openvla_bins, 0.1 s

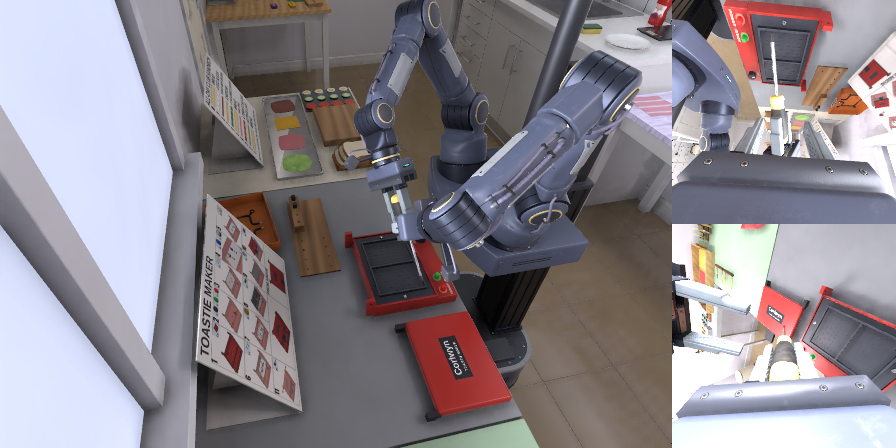R 146 -14 919, 29 96 7, -52 9 85, 29. L 154 3 848, -14 3 99, -98 14 -14, 56. Base. Camera 1691, -1 -73 -69

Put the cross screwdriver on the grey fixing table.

127 128 129 128 140 132 1 127 126 130 128 128 128 130 128 128 128
